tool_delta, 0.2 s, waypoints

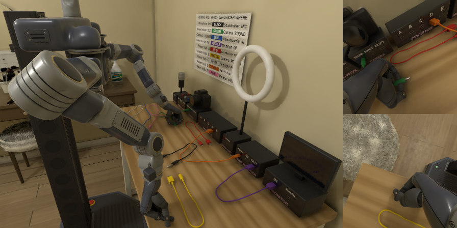R -3 542 423, 69 71 -16, -72 64 -25, 0, tips 30 55 118, 19 40 121, 6 45 63, -10 43 56, -22 42 51. L 23 571 1059, 3 97 -25, -94 -5 -32, 2, tips 18 -34 106, 18 -57 108, 7 -44 71, -10 -40 63, -21 -40 56. Base. Camera 567, 0 43 91, 100 0 0

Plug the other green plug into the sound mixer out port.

R501500500499500500500t491522487i506475482m500500500r499500499l501500501 L500500500500500500499t500497499i500504499m500500499r500500499l500500499 B500500500
